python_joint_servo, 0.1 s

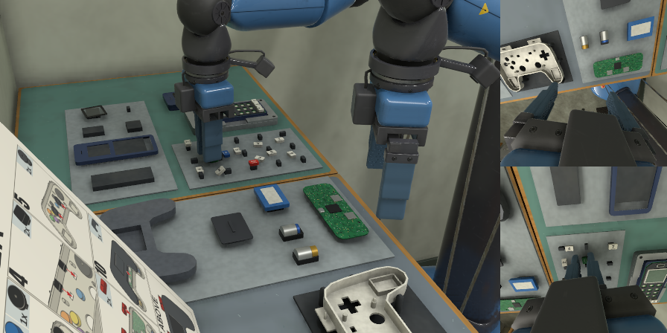R joints -3 13 85 0 -98 19, 516 -196 24, 0 0 -100, -28 -96 1, 16. L joints -14 13 100 0 -113 -31, 495 116 110, 0 0 -100, -71 -71 0, 94. Torso joints 777. Camera 959 420 448, -56 -65 -51, -76 65 1
right.servo_j([-0.047, 0.225, 1.478, -0.004, -1.708, 0.326])
right.gripper.move(0.016)
left.servo_j([-0.236, 0.234, 1.739, 0.000, -1.976, -0.549])
left.gripper.move(0.094)
torso.move(0.777)

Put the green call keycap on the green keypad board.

right.servo_j([-0.045, 0.223, 1.474, -0.003, -1.698, 0.321])
